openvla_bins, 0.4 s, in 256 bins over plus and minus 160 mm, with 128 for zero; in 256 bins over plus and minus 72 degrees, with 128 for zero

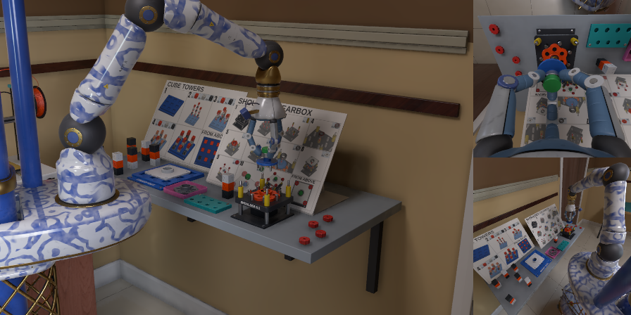R 82 -16 1452, 0 96 27, -30 -26 92, 26, tips 0 -21 146, 19 11 146, -18 11 145. Base. Camera 583, 0 -96 -28

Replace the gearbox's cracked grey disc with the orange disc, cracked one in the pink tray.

125 156 141 129 128 128 21 128 128 128 128 128 128 128 128 128 128 128 128
